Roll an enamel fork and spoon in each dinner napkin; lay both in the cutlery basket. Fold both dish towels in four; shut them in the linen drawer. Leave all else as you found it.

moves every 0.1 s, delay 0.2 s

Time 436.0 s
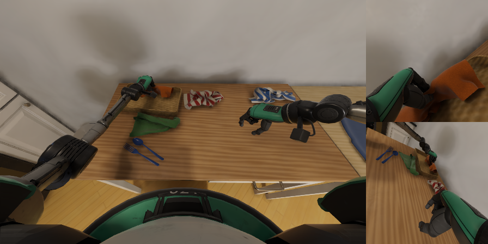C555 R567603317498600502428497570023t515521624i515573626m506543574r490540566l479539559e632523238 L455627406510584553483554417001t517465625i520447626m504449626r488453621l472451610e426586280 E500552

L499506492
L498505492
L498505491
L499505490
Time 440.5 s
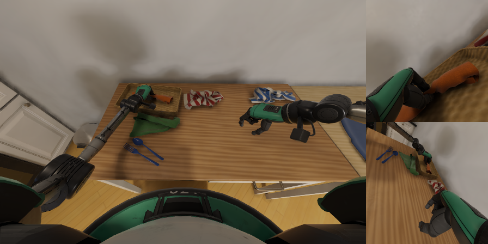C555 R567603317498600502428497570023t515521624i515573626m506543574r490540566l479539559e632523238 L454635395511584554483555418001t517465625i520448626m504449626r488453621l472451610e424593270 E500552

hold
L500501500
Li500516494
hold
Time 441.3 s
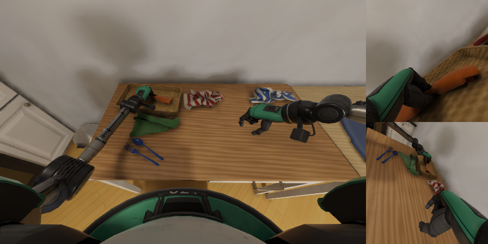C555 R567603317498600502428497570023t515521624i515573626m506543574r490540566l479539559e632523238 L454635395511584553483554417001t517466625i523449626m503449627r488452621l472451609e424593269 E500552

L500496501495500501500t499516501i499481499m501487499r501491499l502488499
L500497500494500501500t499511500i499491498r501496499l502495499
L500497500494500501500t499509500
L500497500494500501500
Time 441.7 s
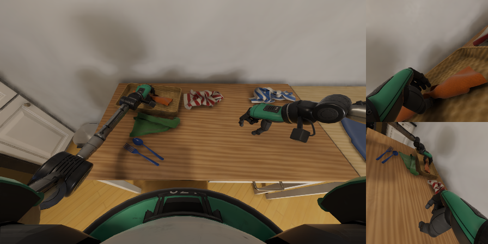C555 R567603317498600502428497570023t515521624i515573626m506543574r490540566l479539559e632523238 L454634395509588547483548414031t515475624i522429627m504429626r487429622l472427610e423591271 E500552

L500497500496500501500
Lt500498501
Lt501496501
Lt501496500
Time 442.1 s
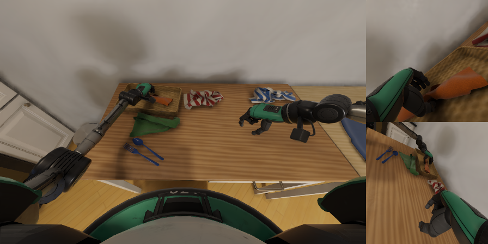C555 R567603317498600502428497570023t515521624i515573626m506543574r490540566l479539559e632523238 L454633395508591540482541410042t514484624i521427625m504427626r488427622l473425610e422589273 E500552

hold
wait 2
L500496499499500500500
L500492498498500501500
L500490498497500501500
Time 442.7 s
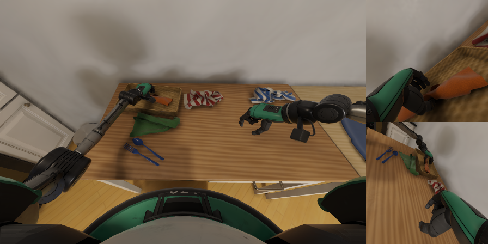C555 R567603317498600502428497570023t515521624i515573626m506543574r490540566l479539559e632523238 L454633395508591540482541410037t515479624i521427625m504427626r488427622l473425610e422589273 E500552

L499491498496500501500
L499491498
L499491498497500501500
L498488496496501501500
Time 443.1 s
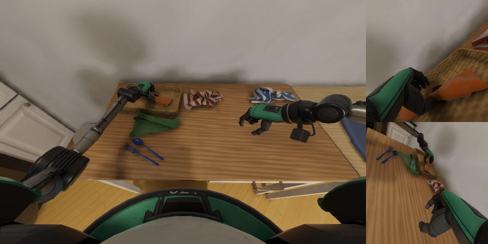C555 R567603317498600502428497570023t515521624i515573626m506543574r490540566l479539559e632523238 L454630394507593536482537409038t515479624i521427625m504427626r488427622l473425610e421588274 E500552

L497483494496502501500
L495481492496503501500e485491501
L495481492496503500500e485490501
L495481493496502500500
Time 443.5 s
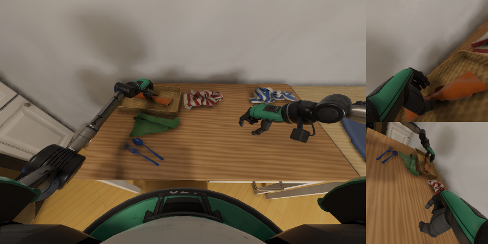C555 R567603317498600502428497570023t515521624i515573626m506543574r490540566l479539559e632523238 L453625392506595532480532407038t515479624i521427625m504427626r488427622l473425610e418587274 E500552

L496483493496502501500
L498489495497502501500
hold
hold
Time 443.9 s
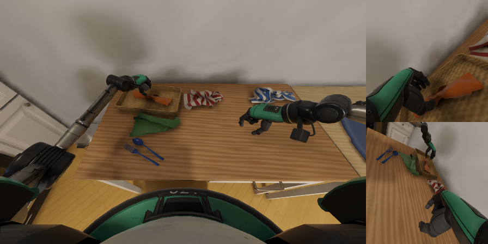C555 R567603317498600502428497570023t515521624i515573626m506543574r490540566l479539559e632523238 L451618389506596526477527407038t515479624i521427625m504427626r488427622l473425610e413583274 E500552

hold
Lt500501500i500498501m500501499
Lt500508501i499490502m500510495r500505498l500501499
Lt500519502i497479502m501525477r501520486l502515496
Lt500527500i495473499m502526462r502531467l505531482
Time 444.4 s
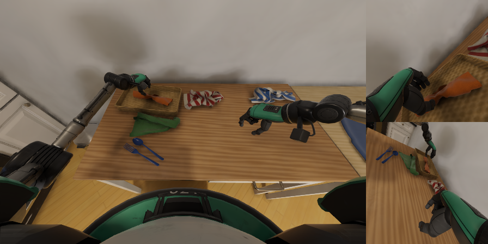C555 R567604317498600502428497570023t515521624i515573626m506543574r490540566l479539559e632524238 L451617388506597525476526406038t515480624i521426625m504427625r488427622l473425610e413583274 E500552

Lt500525497i495478496m501518459r502527453l506534460
Lt500515497i498488497m500506476r502512461l505519459
Li499495498m501502490r501502478l502505473
Lm500500495l500499488
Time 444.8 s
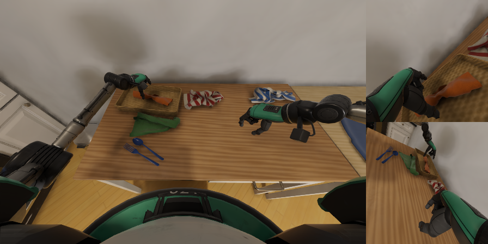C555 R567603317498600502428497570023t515521624i515573626m506543574r490540566l479539559e632524238 L451617388506597525476526406063t515506625i517399625m505455588r489458589l478456590e413583274 E500552

Li499500500m501500496
Lr500500499
Lm500500499l500500498
R491501500500497500500 L496498494499498500500t500495501i500512502
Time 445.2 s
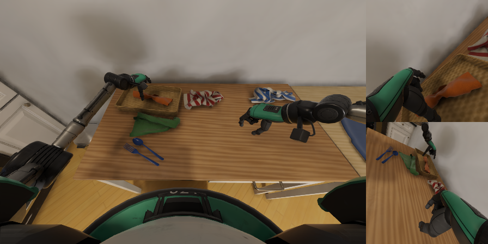C555 R567603317498600502428497570023t515521624i515573626m506543574r490540566l479539559e632524238 L451617388506597525476526407072t515512623i516394623m506457576r490460567l479461561e413583274 E500552

R472504501500491500500 L489496482496495500500t500490502l500500499
R456506501500486500500 L483495471494493501500t500488501i500511501
R450507502500484500500 L480496467493492501500t500487500i500510500
R451506503500484500500 L480498467492492502500t500490500i500511500
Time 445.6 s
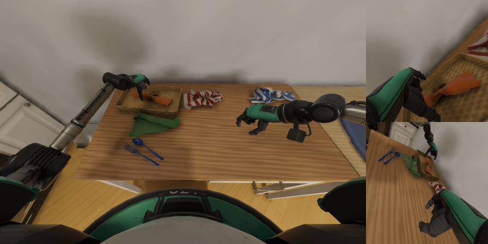C555 R562604317497600502425497566023t515521624i515573626m506543574r490540566l479539559e632529240 L449616385505597523479524405062t515507624i515404626m506457575r490460567l479461560e411583272 E500552

R453507504500484500500 L481500468492492501500t500489500i500511500
R454508503500484500500 L483503469492493501500t500488500i500511500
R455508504500484500500 L486507471494494501500t500490500i500512500
R457507505501484500500 L490510474495495501500t500490500i500506500
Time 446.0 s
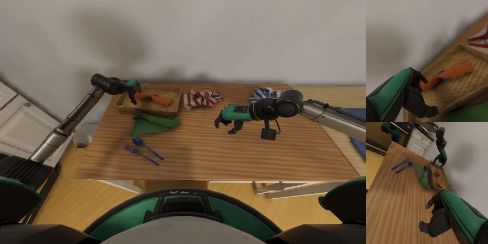C555 R543607318497600501412497547023t515521624i515573626m506543574r490540566l479539559e628555251 L441615371502599514489514402042t515493625i515416626m506457575r490460567l479461560e404583264 E500552

R458508505501484500500 L492514476496496500500t500492500i500506500
R460509505500484501500 L493516478496496500500t500498499i500506499m500500499r500500499
R461508504500484501500 L494516480496496500500t500501500i500502500
R464507504501484500500 L495515484497497500500t500501500i500501500
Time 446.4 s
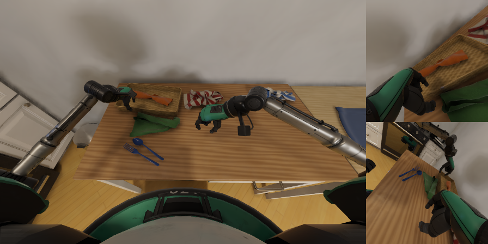C555 R525611320497600501403497526023t515521624i515573626m506543574r490540566l479539559e615571264 L437619360500600507497507400024t515481625i515426626m506457575r490460567l479461560e399582256 E500552

R468506503501486500500 L497514489t501491499i501507499m500500499r500500499l500500499
R472505503500488500500 L498514494t500498500i499500500m500500501r499500500l500500501
R475504502500488501500 L499513497t500498500l500500501
R481503502500490501500 L500510499r500500501l500500501
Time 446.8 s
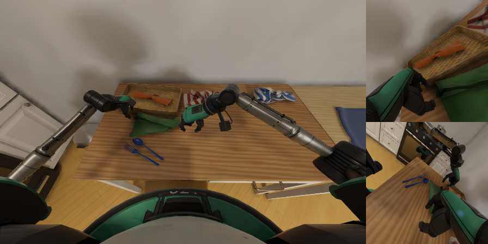C555 R510614321497600500400497503023t515521624i515573626m506543574r490540566l479539560e602578275 L435625353500600504501504400020t515479624i516431625m506457573r490460566l479461559e397583250 E500552

R490502501 L500505500
hold
hold
hold
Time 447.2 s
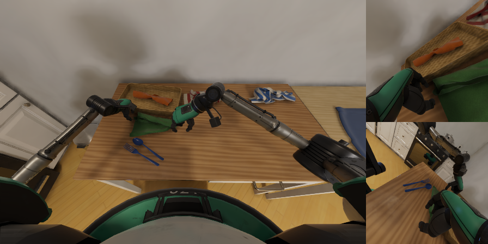C555 R502616322496600499401496490023t515521624i515573626m506543574r490540566l479539560e595580280 L434630352500600504501504400019t515477624i515429626m506457575r490460566l479461560e398584249 E500552

L501503501t500497500i501503500
L502507501t500493499i501508499m500500498r500499498l500500498
L502510502t500497500i500503500m500499500r500499500l500500499
L502511502t500501500i500499500
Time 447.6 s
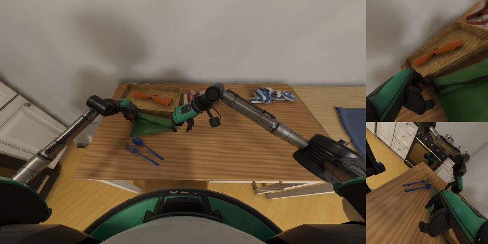C555 R502616322496600499401496491023t515521624i515573626m506543574r490540566l479539559e595580280 L434630353500600504501504400019t515477624i515430626m506457575r490460566l479461560e398584249 E500552

L502510502i499497500m500500501r500500501
L502509502
L501506501l501500501
hold
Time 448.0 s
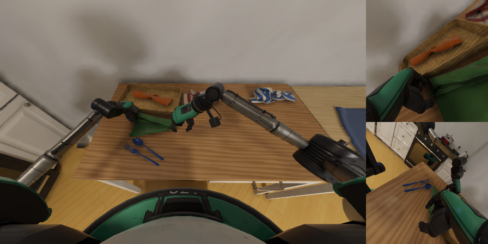C555 R502616322496600499401496491023t515521624i515573626m506543574r490540566l479539559e595580280 L435634353500600504501504400016t515475624i515432625m506456574r490459566l478461559e400585250 E500552

hold
hold
Lt500495500i500504500
hold
Li500504500
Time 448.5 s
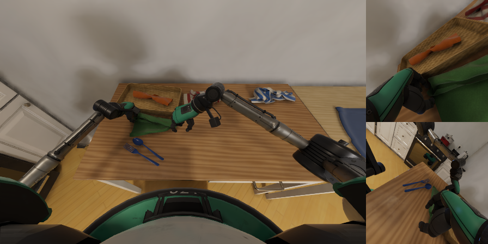C555 R502616322496600499401496491023t515521624i515573626m506543574r490540566l479539559e595580280 L436636354500600504501504400016t515475624i515432625m506457574r490459566l479461560e400586250 E500552

Lt499496500i500504500
Li500504500
Lt500497500i501504500
Lt500496500i500505500
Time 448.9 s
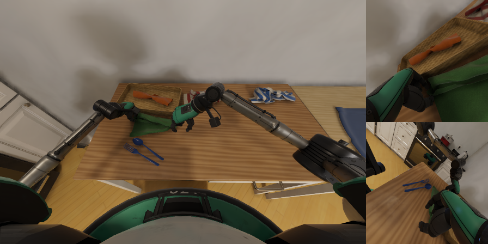C555 R502616322496600499401496491023t515521624i515573626m506543574r490540566l479539559e595580280 L435636354500600504501504400008t515470624i515437625m506457574r490459566l479461560e400586250 E500552

Lt500496500i500505500
Lt500496500i500505500
Lt500496500i501505500
Lt500496500i501505500
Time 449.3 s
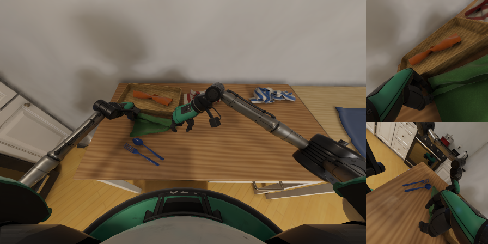C555 R502616322496600499401496491023t515521624i515573626m506543574r490540566l479539559e595580280 L435636354500600504501504400001t515466624i516442626m506457574r490459566l479461560e400586250 E500552

Lt500496500i501505500
Lt500496500i500505499
Lt500495500i500506499
Lt500494500i501506498
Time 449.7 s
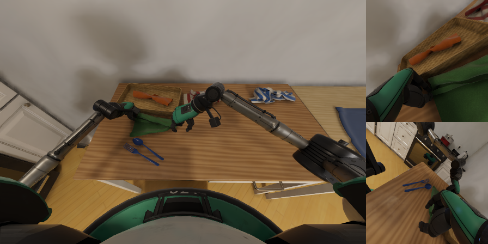C555 R502616322496600499401496491023t515521624i515573626m506543574r490540566l479539559e595580280 L435636354500600504501504400000t515462625i517447626m506457574r490459566l479461560e400586250 E500552

Lt500493499
hold
Lt502484495i502513496m500500498r500500498l500500498
L500498500t502477492i503519492m500500497r500500497l500500497
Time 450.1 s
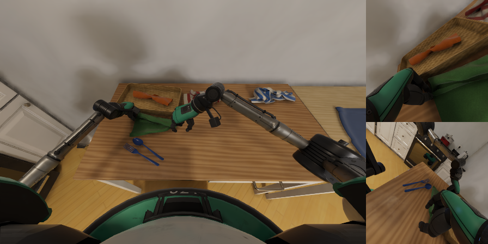C555 R502616322496600499401496491023t515521624i515573626m506543574r490540566l479539559e595580280 L435636354500600504501504400000t514463626i517449626m506457574r490459566l479461560e400586250 E500552

L499495500t503476491i504520491m500500497
L498492500m500500497r500500497l501500497
L498492499m500500497r500500497
L498493499m500500497l501499498
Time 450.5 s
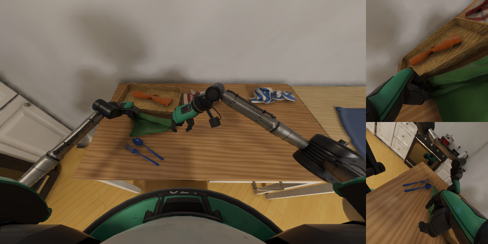C555 R502616322496600499401496491023t515521624i515573626m506543574r490540566l479539559e595580280 L435635354500600504501504400000t514461626i517449626m506457571r490460564l479461557e400586250 E500552

L497493499m500500497r500500497l500500498
L496490500t503478492m500500497l500500498
L495488500m500500497r500500497l500500498e493493502
L495486500m500500497r499499497l500499498
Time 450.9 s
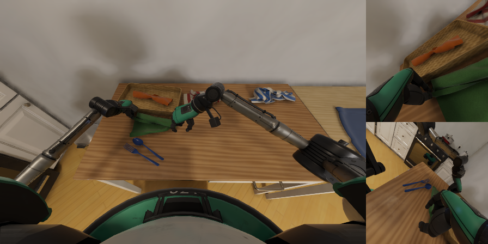C555 R502616322496600499401496491023t515521624i515573626m506543574r490540566l479539559e595580280 L434632354500600504501504400000t514460625i516448626m506457567r491460560l479460554e399585250 E500552

L494486499
L494486499i504521491m500499498l500499499
L495486500r500499499l500499499
L496486500m500499499
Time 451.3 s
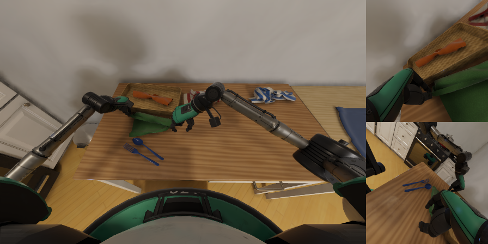C555 R502615322496600499401496491023t515521624i515573626m506543574r490540566l479539560e595580280 L432626353500600504501504400000t513460625i516448626m506457564r490459557l479460552e396582250 E500552

L495486500m500499499r500499499l500499499
L496490500r500499499
hold
hold
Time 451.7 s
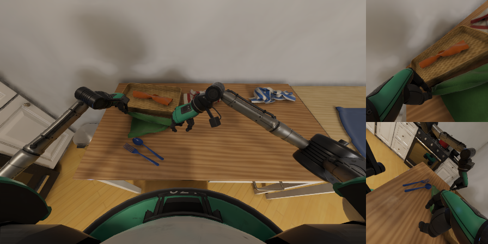C555 R502615322496600499401496491023t515521624i515573626m506543574r490540566l479539560e595580280 L430620353500600504501504400000t513460626i517448626m506455563r490458556l478458551e394579250 E500552

L500499500r500499500
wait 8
R491500501500499500500t500497500i500503500 L501494503500506500500
R481501501 L502488507500512500500
R475502501500499500500i500503500e482500512 L503485509500515500500
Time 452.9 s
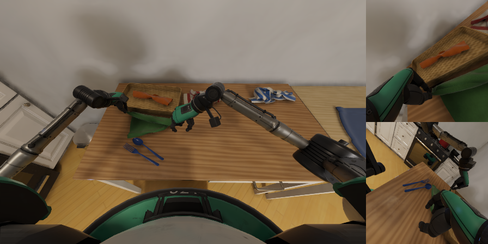C555 R502615322496600499401496491023t515521624i515573626m506543574r490540566l479539559e595580280 L430620353500600504501504400000t513460626i517448626m506455562r490457556l478458551e394579250 E500552

R475502501500499500500 L503486509500515500500
R475501501501499500500 L503485508500515500500
R475501501501499500500 L503484508500515500500
R474501501500498500500 L504485509500515500500
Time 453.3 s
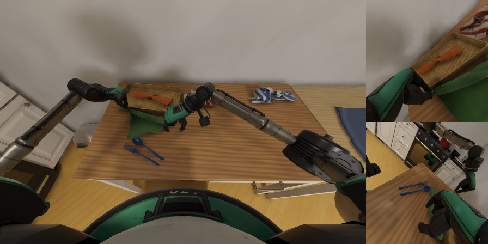C555 R493616322496600499401496489027t515518624i515576626m506544574r490540566l479539559e588580284 L431615356500600503482503402000t513460626i517448626m506455562r490457556l478458551e393576254 E500552

R472502501 L504486510500515500500
R469503502500498500500 L504487510500516499500
R465504503 L504488510500516499500
R462505503501498500500 L503489510500516500500
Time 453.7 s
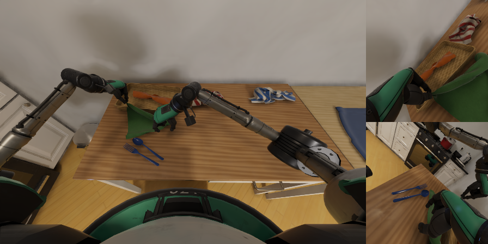C555 R482617323497600499401497487027t515518624i515576626m506544574r490540566l479539559e578581288 L432609360501600503461503408000t513460625i517448626m506455562r490457556l478458551e393574259 E500552

R460506503501498500500 L503490510500516500500
R461505503501497501500 L503490509500516500500
R464505504 L503491508500515500500
R469506504 L503493506500510500500
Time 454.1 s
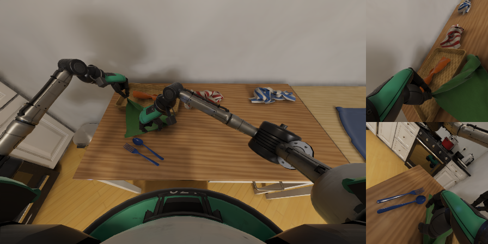C555 R467619324497600499401497484027t515518624i515576626m506544574r490540566l479539559e564580291 L434604364502600503441503419000t513460625i517448626m506455562r490457556l478458551e395572266 E500552

R473506504e475490505 L501496503
R477507503e480487507 L500498501
R479508504e481486507
R480509504e481487506
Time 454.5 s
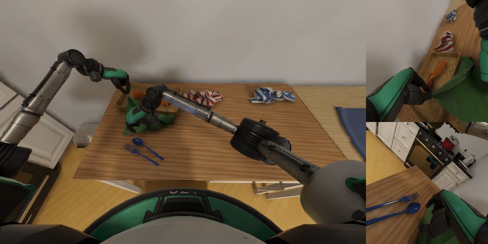C555 R453622325497600499402497482027t515518624i515576626m506544574r490540566l479539560e551578293 L435602367502600502430503429000t512460625i517448626m506455562r490457556l478458551e398571271 E500552

R482507505e481488504
R489504504e487492502
Re495497501
hold
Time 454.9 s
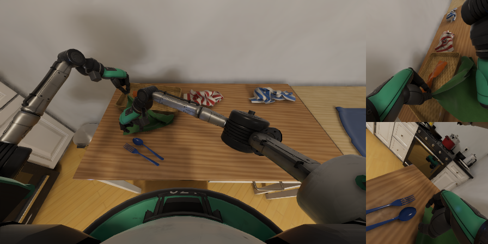C555 R445625327497600499402497482027t515518624i515576626m506544574r490540566l479539559e543572295 L435602367502600502430503428000t512460625i517448626m506455562r490457556l478458551e398571271 E500552

R501500500500500500500
hold
hold
hold
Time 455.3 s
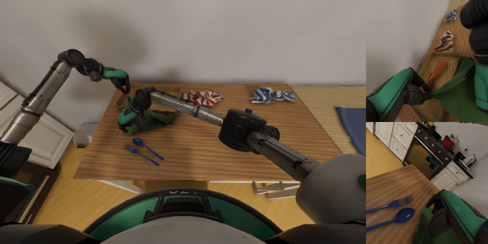C555 R444626328497600499402497482027t515518624i515576626m506544574r490540566l479539559e542571295 L434602367502600502430503428000t512460625i517448626m506455562r490457556l478458551e398571271 E500552

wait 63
R501499500 L501500500 B500501500
R503499500 L503500500 B500503500
R505500500 L505500500 B500505500
R506500500 L507499500 B500507500
